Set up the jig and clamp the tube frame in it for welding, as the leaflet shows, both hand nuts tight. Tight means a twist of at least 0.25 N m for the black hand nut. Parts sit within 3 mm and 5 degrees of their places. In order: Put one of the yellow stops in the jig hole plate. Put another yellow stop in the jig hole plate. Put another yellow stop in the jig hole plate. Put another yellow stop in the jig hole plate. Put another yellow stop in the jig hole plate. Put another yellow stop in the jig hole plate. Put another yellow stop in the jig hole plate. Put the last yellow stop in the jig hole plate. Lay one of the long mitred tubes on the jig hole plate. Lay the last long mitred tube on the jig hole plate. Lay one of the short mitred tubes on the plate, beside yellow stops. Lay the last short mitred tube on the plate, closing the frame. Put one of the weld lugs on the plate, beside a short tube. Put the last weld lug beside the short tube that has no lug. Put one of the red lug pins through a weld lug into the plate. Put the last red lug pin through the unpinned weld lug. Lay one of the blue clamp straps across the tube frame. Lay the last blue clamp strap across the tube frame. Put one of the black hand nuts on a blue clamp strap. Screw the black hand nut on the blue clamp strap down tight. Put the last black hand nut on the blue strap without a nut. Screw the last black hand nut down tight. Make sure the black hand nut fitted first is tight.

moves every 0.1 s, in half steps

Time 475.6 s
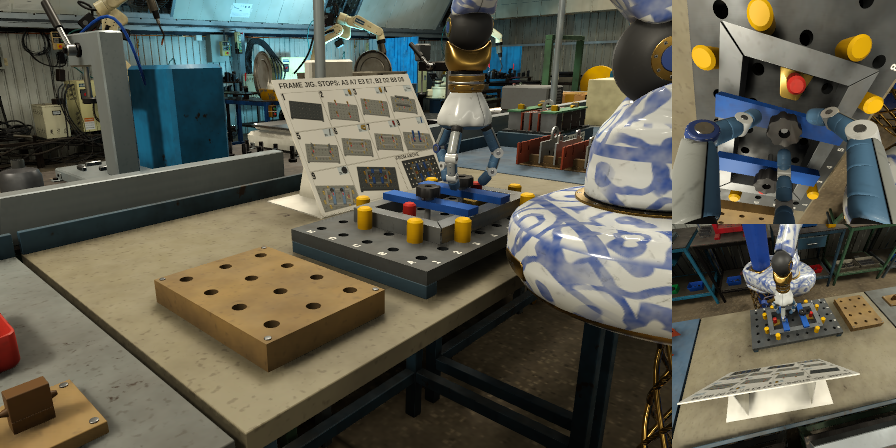C516 R552552481500600501549501413059t500463646i533518646m468519646e561424428

hold
hold
R500492500
R499482499
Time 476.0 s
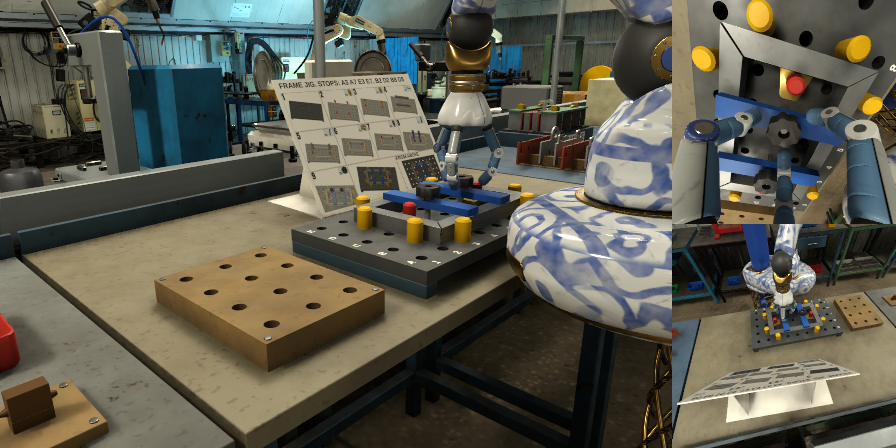C516 R552552481500600501549501413059t500463646i533518646m468519646e562423428

R499470499
R499462499500498500500
R494466492500492500500
R487480485500482500500
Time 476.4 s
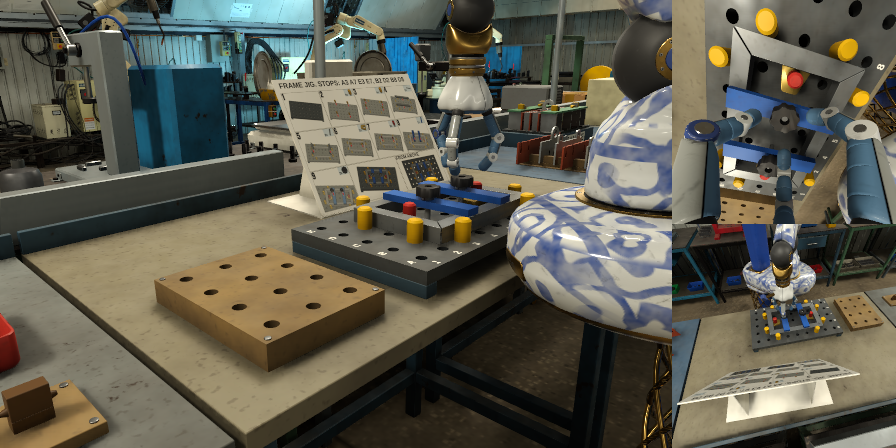C516 R552545480499600501551501414059t500463646i533518646m468519646e566421424

R479492478499476499500
R478498477499472499500
R476498478500470500500
R476500478500470500500
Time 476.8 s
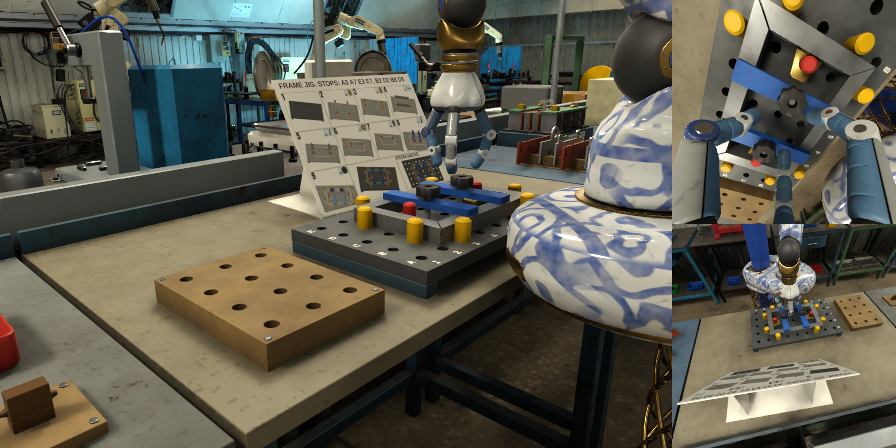C516 R547544475500600501566501425059t500463646i533518646m468519646e568420422

R476500478500472500500
R476500478500472500500
R478500477499472501500
R478500477499472501500
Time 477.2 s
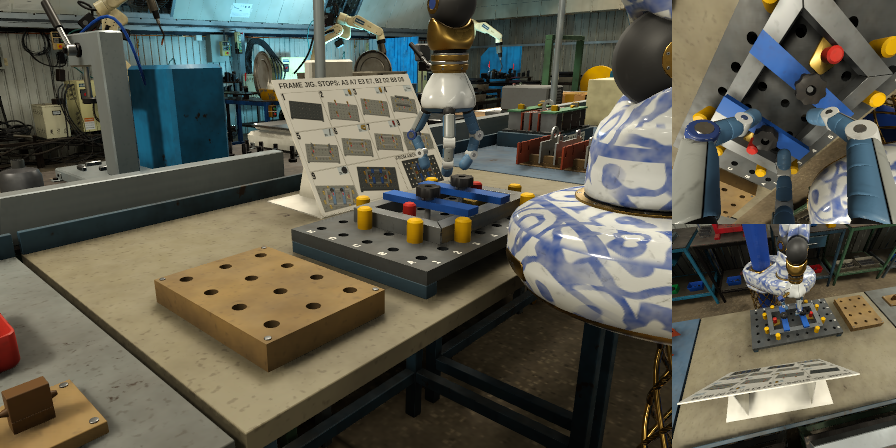C516 R542544470500600501580501440059t500463646i533518646m468519646e569419420

R478500480500474500500
R479500481500476500500
R481500482500478500500
R484500485500478500500
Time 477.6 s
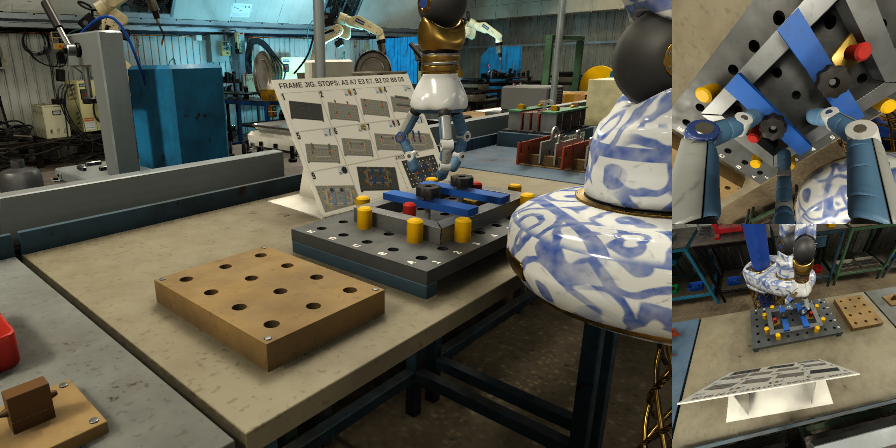C516 R538544466500600501590501456059t500463646i533518646m468519646e569419419

R487498485500482500500
R487500485499484501500
R488506486499484501500
R490514491499486499500
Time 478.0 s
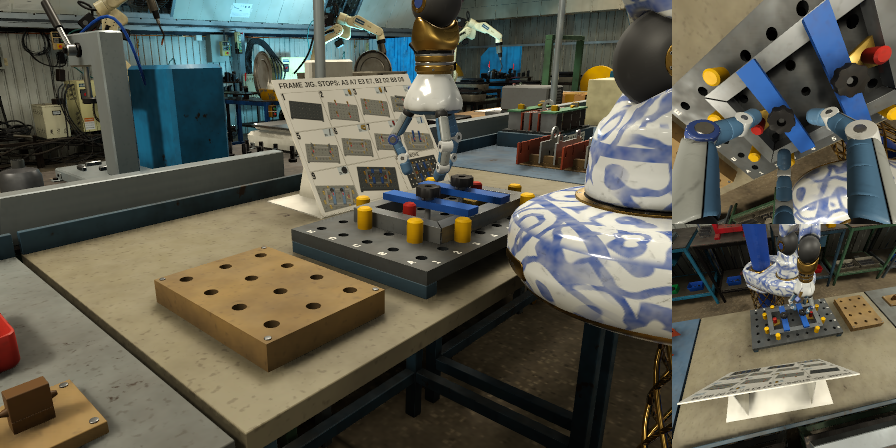C516 R536544463499600500595501468059t500463646i533518646m468519646e569419418

R494520495
R499524499500498500500
R501522501
R501520501
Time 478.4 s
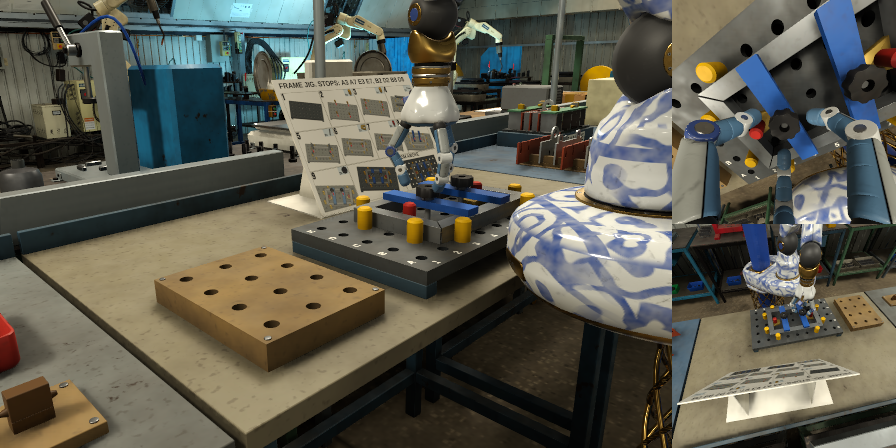C516 R535549462500600500596500471059t500463646i533518646m468519646e565421419

R500516500
R500512500
R500506500
hold
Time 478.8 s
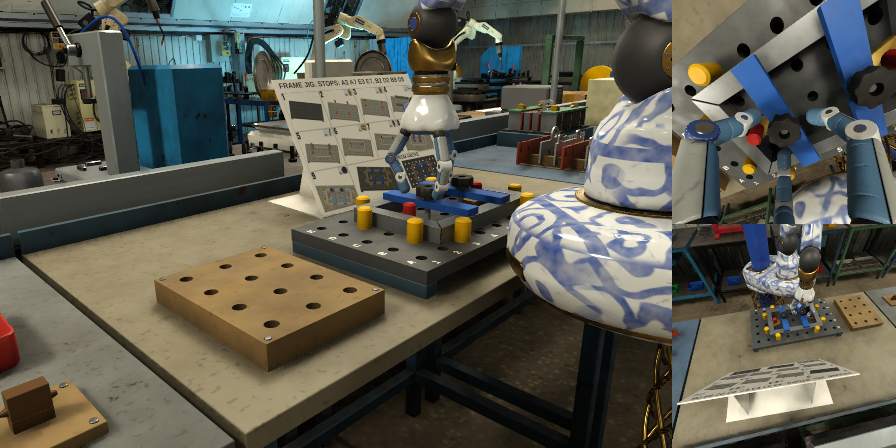C516 R535552462500600500596500471059t500463646i533518646m468519646e562422420

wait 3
Rt500503500i497499500m502498500
Rt500504500i496498500m503498500
Rt500504500
Rt500504500i496498500m503498500
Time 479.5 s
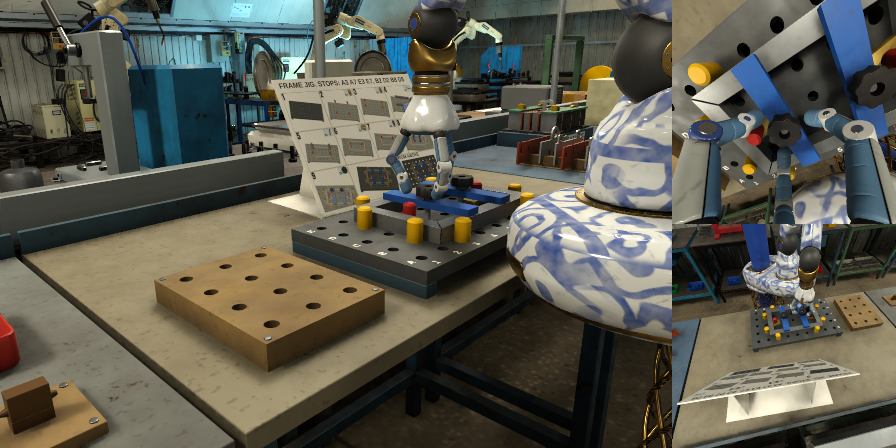C516 R535552462500600500596500471052t500466646i529517646m470517646e562421420

Rt500504500i496498500m503498500
Rt500504500i496498500m503498500
Rt500504500i496498500m503498500
Rt500504500i496498500m503498500
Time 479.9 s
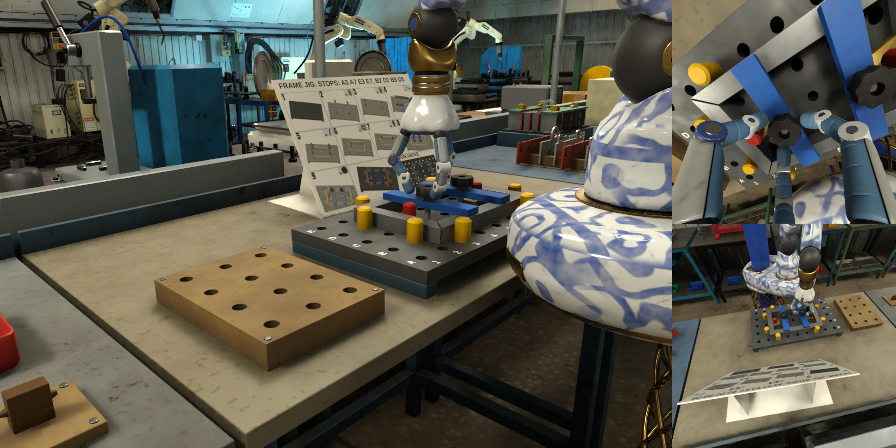C516 R535552462500600500596500471043t500471646i525515646m474515646e562421420

Rt500504500i496498500m503498500
Rt500504500i496498500m503499500
Rt500504500i501500500m503499501
Rt500499500m503499501
Rm503498501
